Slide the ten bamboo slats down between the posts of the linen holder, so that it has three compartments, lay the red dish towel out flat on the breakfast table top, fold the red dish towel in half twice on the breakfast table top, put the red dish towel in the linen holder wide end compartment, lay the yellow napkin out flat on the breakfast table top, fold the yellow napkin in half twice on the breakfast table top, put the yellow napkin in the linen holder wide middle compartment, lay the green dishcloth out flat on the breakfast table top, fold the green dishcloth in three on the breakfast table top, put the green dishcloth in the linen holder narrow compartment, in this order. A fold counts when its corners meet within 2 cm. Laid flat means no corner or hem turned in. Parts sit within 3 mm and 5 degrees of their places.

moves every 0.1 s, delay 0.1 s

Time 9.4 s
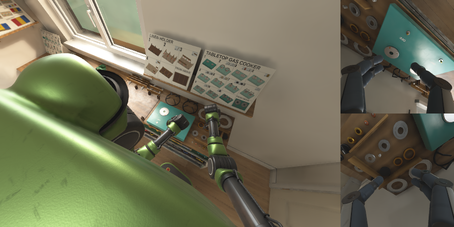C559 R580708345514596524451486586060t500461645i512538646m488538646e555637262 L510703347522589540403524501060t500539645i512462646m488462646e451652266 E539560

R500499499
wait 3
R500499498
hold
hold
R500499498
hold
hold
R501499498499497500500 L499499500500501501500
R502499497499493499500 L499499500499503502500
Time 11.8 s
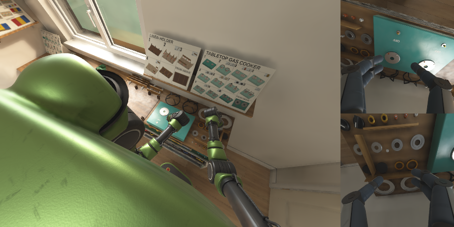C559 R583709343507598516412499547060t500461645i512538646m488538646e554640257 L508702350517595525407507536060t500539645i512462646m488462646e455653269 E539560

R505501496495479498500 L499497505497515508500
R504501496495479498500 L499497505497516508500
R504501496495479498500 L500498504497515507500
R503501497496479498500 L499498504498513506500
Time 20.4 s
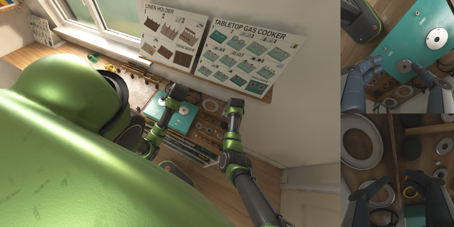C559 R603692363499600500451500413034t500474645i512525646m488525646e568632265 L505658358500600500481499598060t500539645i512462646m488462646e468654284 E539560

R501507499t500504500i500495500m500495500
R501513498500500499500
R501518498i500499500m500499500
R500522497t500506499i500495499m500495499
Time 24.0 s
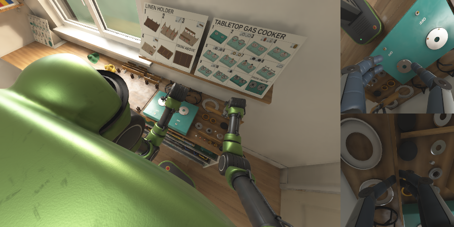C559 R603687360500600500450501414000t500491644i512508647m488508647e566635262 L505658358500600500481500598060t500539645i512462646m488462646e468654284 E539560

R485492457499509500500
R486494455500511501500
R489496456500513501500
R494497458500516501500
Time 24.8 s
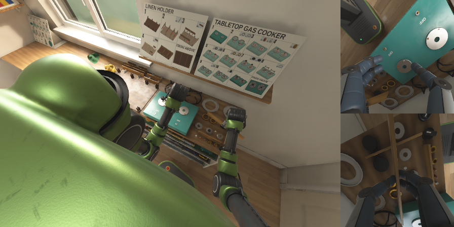C559 R597683337499600500430500429000t500491644i512508647m488508647e560647242 L505658358500600500481500598060t500539645i512462646m488462646e468654284 E539560

R508500465499523502500
R508500466500523502500
R508501466500523502500t500525485i500476487m500476487
R508499466500523502500
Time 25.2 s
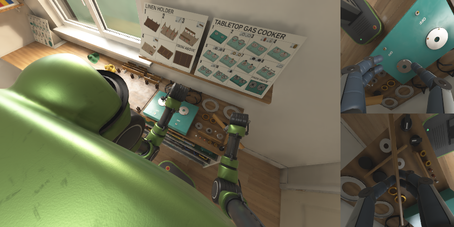C559 R599683325496600500413497451000t500491644i512508647m488508647e559649237 L505658358500600500481500598060t500539645i512462646m488462646e468654284 E539560

R508498465499522502500
R507498466499522502500
R506499466499522502500
R505499466499523502500
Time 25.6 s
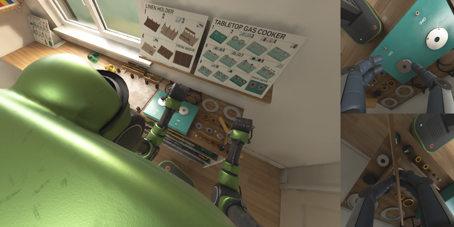C559 R601683315495600501404495471000t500491644i512508647m488508647e558651231 L505658358500600500481500598060t500539645i512462646m488462646e468654284 E539560

R506500465499523502500
R506499466499523502500
R505499466500522502500
R506498466500522502500
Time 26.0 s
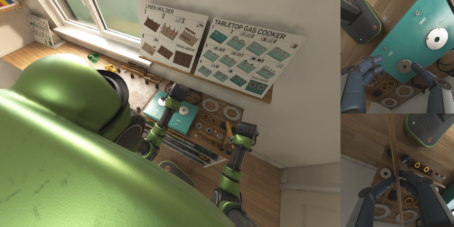C559 R604683304493600503400493499000t500491644i512508647m488508647e557652226 L505658358500600500481500598060t500539645i512462646m488462646e468654284 E539560

R507498466500522502500
R507498466499523502500
R507498466499523502500
R506498465499523502500
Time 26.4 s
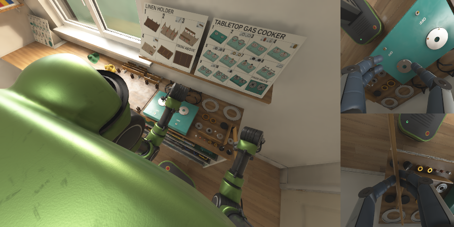C559 R606683293491599505403490523000t500491644i512508647m488508647e556653222 L505658358500600500481500598060t500539645i512462646m488462646e468654284 E539560

R506499465499522502500
R507499465499522502500
R507499466499522502500
R506499471500519502500
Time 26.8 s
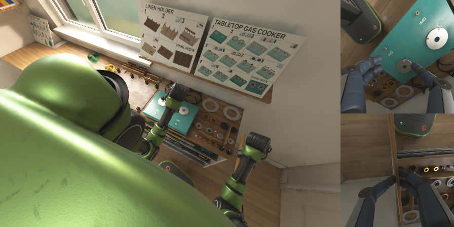C559 R608683283490599507412488546000t500491644i512508647m488508647e555653218 L505658358500600500481500598060t500539645i512462646m488462646e468654284 E539560

R505500477500515502500
R502500485500509501500
R501500492
R500499497499502500500
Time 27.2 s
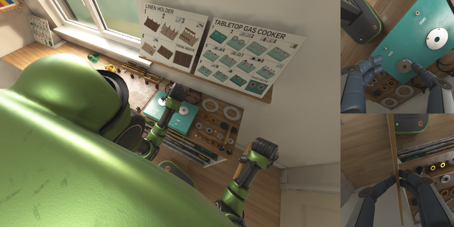C559 R610683275490599509422486561000t500491644i512508647m488508647e554654215 L505658359500600500481499598060t500539645i512462646m488462646e468654284 E539560

hold
hold
hold
R499497499 L499497499
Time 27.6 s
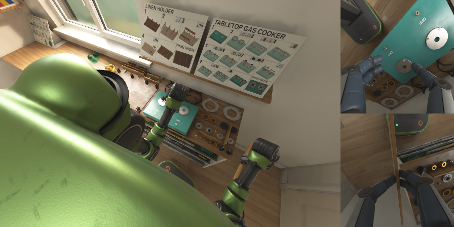C559 R610683274490599508423487563000t500491644i512508647m488508647e554654215 L505658358500600500481499598060t500539645i512462646m488462646e468654284 E539560

R499491499t500524486i500476486m500476486e500492500 L499491499e501492501
R499482499e500483500 L499482499e501483501
R500473499e500475500 L499474499e501475501
R500471499e500472500 L499471499e500472501
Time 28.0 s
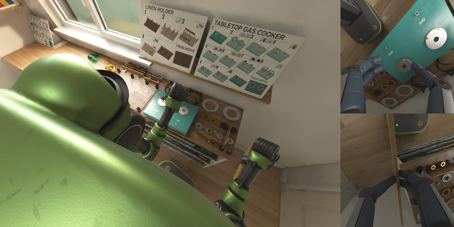C559 R610682274490599508423487563000t500491644i512507646m488507646e554654215 L505658358500600500481499598060t500539645i512462646m488462646e468654285 E539560

R500474499e500473500 L499474499e500473500
R499482500e500481500 L500482499e500481500
hold
hold
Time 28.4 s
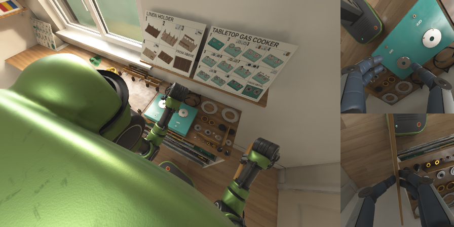C559 R610682274490599508423487563000t500491644i512507646m488507646e554654215 L505658359500600500481499598060t500539645i512462646m488462646e468654285 E539560

hold
R500498499
E488500
E462498
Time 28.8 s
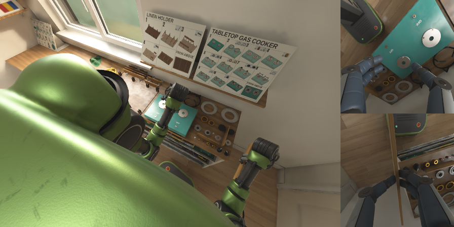C559 R610682274490599508423487563000t500491644i512507646m488507646e554654215 L505658358500600500481500598060t500539645i512462646m488462646e468654284 E539560

L499499499 E428497
E398496
E383495
E386495
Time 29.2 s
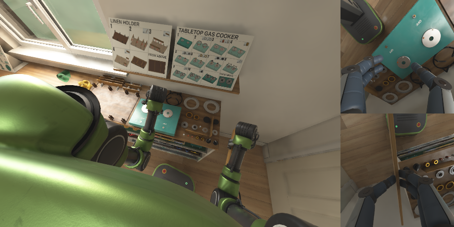C559 R594682304488599505408487538000t500491644i512507646m488507646e557654232 L468658355499600500454499589060t500539645i512462646m488462646e455654273 E522559

E408496
E442498
hold
hold
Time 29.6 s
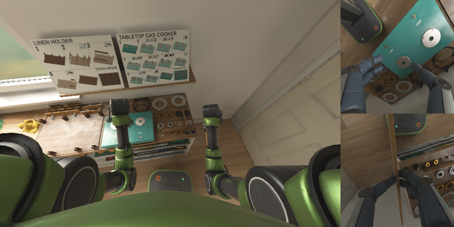C558 R561683334487599500401487502000t500491644i512507646m488507646e554654253 L427658335499600500425499566060t500539645i512462646m488462646e443654254 E501558

hold
hold
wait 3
B500503500
B500509501
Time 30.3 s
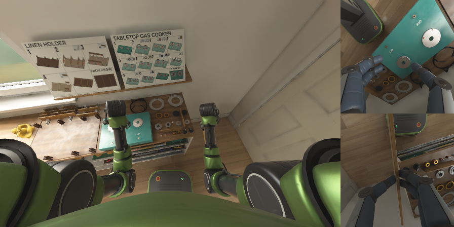C558 R559683335487599500401487500000t500491644i512507646m488507646e553654254 L424658334499600500423499564060t500539645i512462646m488462646e443654253 E500558

B501515502
B501521503
B501527504
B501532505
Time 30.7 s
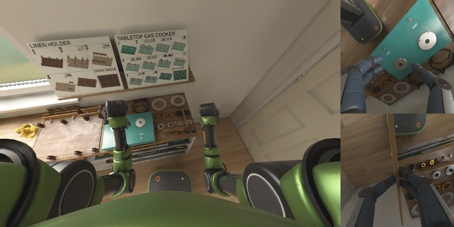C558 R559683335487599500401487500000t500491644i512507646m488507646e554654254 L424658334499600500423499564060t500539645i512462646m488462646e443654253 E500558

B502537505
B502543506
B502548507
R498499499 B502552508
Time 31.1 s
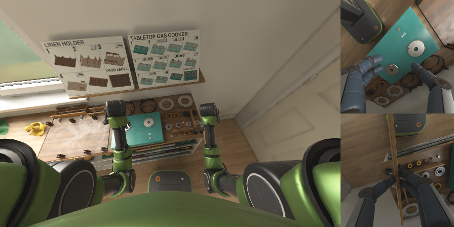C558 R559683335487599500401487500000t500491644i512507646m488507646e555654254 L424658334499600500423499564060t500539645i512462646m488462646e444654253 E500558

B502556508
B502560508
B502564509
B502567509
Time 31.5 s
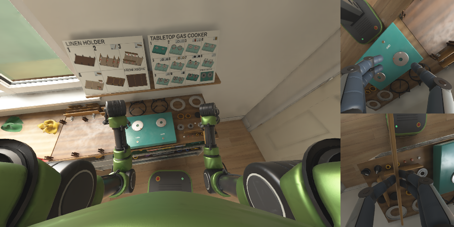C558 R559683335487599500401487500000t500491644i512507646m488507646e556654254 L424658334499600500423499564060t500539645i512462646m488462646e446654253 E500558

Rt500524487m500475485 B502569510
B503571510
B503573510
B503574510
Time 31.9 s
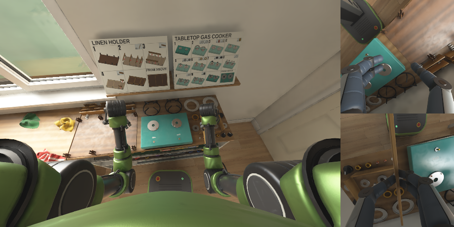C558 R559683335487599500401487500000t500491644i512507646m488507646e557654254 L424658334499600500423499564060t500539645i512462646m488462646e447654253 E500558

B503575511
B503576511
B502575511
B502574510
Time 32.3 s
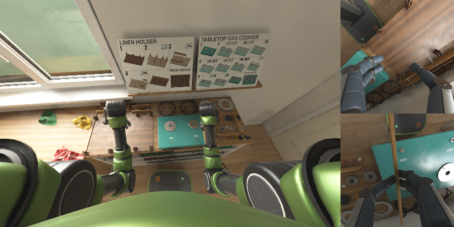C558 R559683335487599500401487500000t500491644i512507646m488507646e557654254 L424658334499600500423499564060t500539645i512462646m488462646e447654253 E500558

B503573510
B503572510
B502569510
B502566509
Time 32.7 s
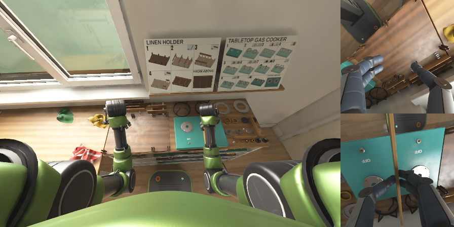C558 R559683335487599500401487500000t500491644i512507646m488507646e557654254 L424658334499600500423500564060t500539645i512462646m488462646e447654253 E500558

B502563509
B502560509
B502556508
B502552507
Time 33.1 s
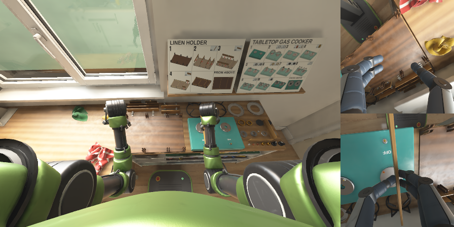C558 R560683335487599500401487500000t500491644i512507646m488507646e557654254 L425658334500600500423500564060t500539645i512462646m488462646e446654253 E500558

B502547506
B502542506
B502537505
B501532505
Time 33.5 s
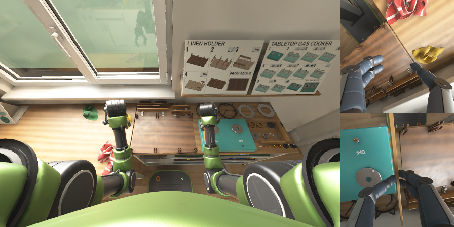C558 R560683335487599500401487500000t500491644i512507646m488507646e556654254 L425658334500600500423500564060t500539645i512462646m488462646e446654253 E500558

B501526504
B501520503
B501514502
B500508501
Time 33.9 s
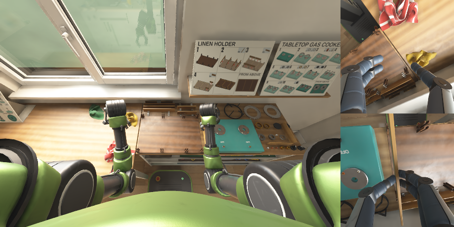C558 R560683335487599500401487500000t500491644i512507646m488507646e555654254 L425658334500600500423500564060t500539645i512462646m488462646e445654253 E500558

Ri500475485
hold
hold
hold
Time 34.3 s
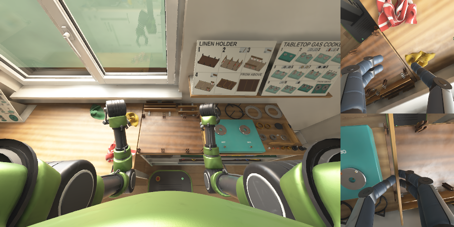C558 R559683335487599500401487500000t500491644i512507646m488507646e553654254 L424658334499600500423499564060t500539645i512462646m488462646e443654253 E500558

hold
hold
R500504501
R501510503
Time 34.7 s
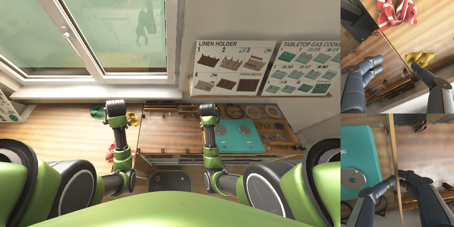C558 R559683335487599500401487500000t500491644i512507646m488507646e553654254 L424658334499600500423500564060t500539645i512462646m488462646e443654253 E500558

R501519507
R500525510
R499529512
R499530512
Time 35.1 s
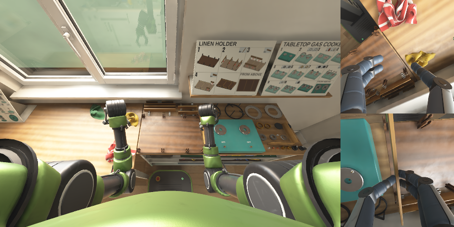C558 R559689338487599499401487500000t500491644i512507646m488507646e553654255 L424658334499600500423499564060t500539645i512462646m488462646e443654253 E500558

R500526511
R501520509
R501512506501501500500
hold
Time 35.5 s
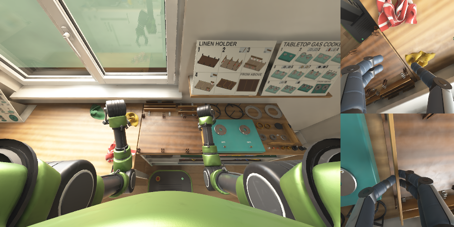C558 R559696341487599499401487500000t500491644i512507646m488507646e553654256 L424658334499600500423499564060t500539645i512462646m488462646e443654253 E500558

hold
hold
hold
R502500499
R503500499
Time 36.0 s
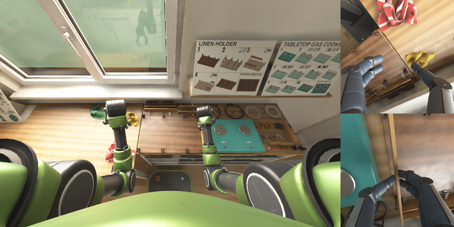C558 R559698342487599500401487501000t500491644i512507646m488507646e553654257 L424658334499600500423499564060t500539645i512462646m488462646e443654253 E500558

R504501499501500499500
R504501499
hold
hold
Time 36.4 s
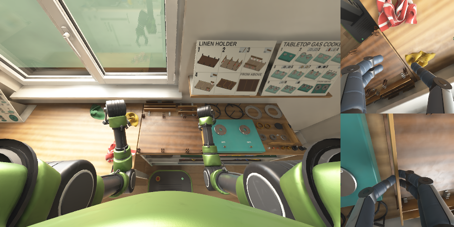C558 R561698342488599501401488500000t500491644i512507646m488507646e553654256 L424658334499600500423499564060t500539645i512462646m488462646e443654253 E500558

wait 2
R500501500499500500500
R500502500
R500505500
R500507500t500523488
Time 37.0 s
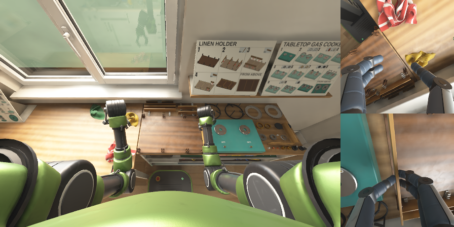C558 R561699342488599500401488500000t500491644i512507646m488507646e553654257 L424658334499600500423499564060t500539645i512462646m488462646e443654253 E500558

R500508500
R500509500
R500511500
R499513499
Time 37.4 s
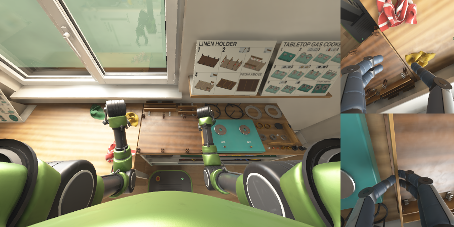C558 R561701342488599500401488501000t500491644i512507646m488507646e553654257 L424658334499600500423499564060t500539645i512462646m488462646e443654253 E500558

R499514499
R499515499
R500515499
R500515498
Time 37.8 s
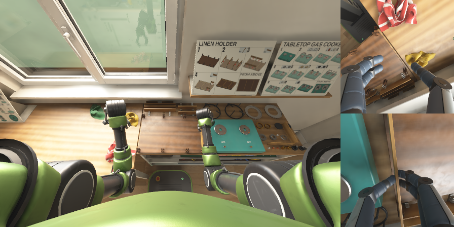C558 R561706342488599500401488500000t500490645i512507646m488506646e553654256 L424658334499600500423499564060t500539645i512462646m488462646e443654253 E500558

R500518498
R500522498t500527483i500478488m500479489
R500523498
R500521498
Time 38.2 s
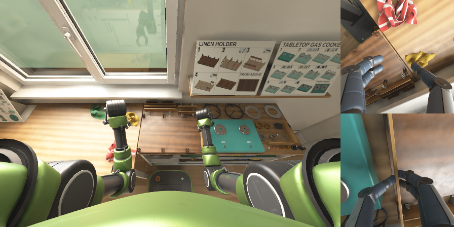C558 R561707344488599501401488500000t500490644i512507645m488507645e554654258 L425659334500600500423499564060t500539645i512462646m488462646e443654254 E500558

R499517498
hold
Rt500524487
hold
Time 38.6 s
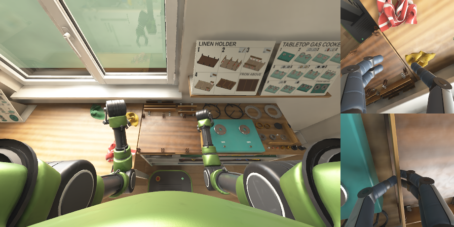C558 R561709344488599501401488501000t500493641i512509646m488509646e553654258 L424658334499600500423499564060t500539645i512462646m488462646e443654254 E500558

hold
R498509498
R497504498
R497500498
R497498497
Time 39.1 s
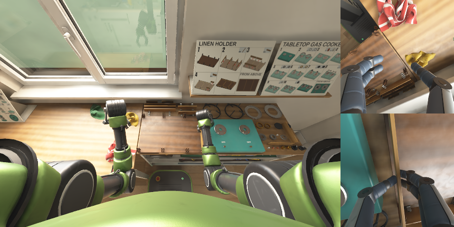C558 R561709343488599501401488501000t500493642i512509646m488509646e553654257 L424658334499600500423499564060t500539645i512462646m488462646e443654254 E500558

R499495498
hold
hold
hold
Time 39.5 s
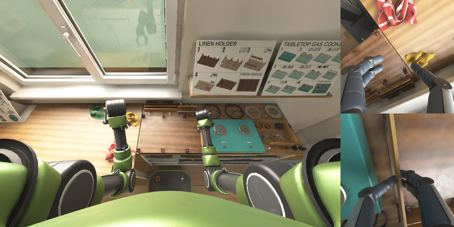C558 R560709342488599500401488500000t500493642i512509647m488509647e553654256 L424658333499600500423499564060t500539645i512462646m488462646e443654253 E500558

R499499499m500475487
hold
hold
hold
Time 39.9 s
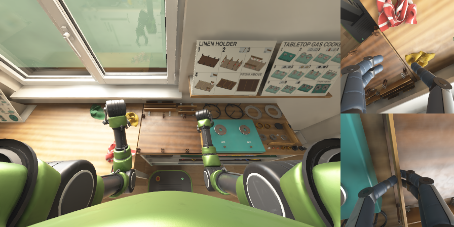C558 R560709342488599500401488500000t500493642i512509647m488509647e553654256 L424658334499600500423500564060t500539645i512462646m488462646e443654253 E500558

R500499499500500501500
R500499499500500502500
R501498498500501503500
R502498498500501504500
hold
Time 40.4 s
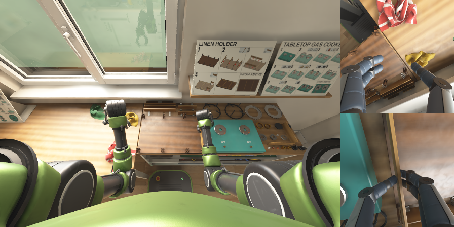C558 R560708342486599500401486500000t500493642i512509647m488509647e553654256 L424658334499600500423499564060t500539645i512462646m488462646e443654253 E500558

R502499498500501503500
hold
hold
hold
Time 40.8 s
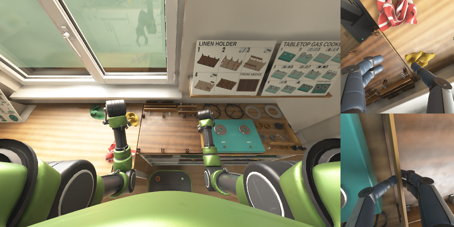C558 R561708342483599500401483502000t500493642i512509647m488509647e554654256 L424658334499600500423499564060t500539645i512462646m488462646e443654253 E500558

R500501499
R501502499
R501504499
R501505499
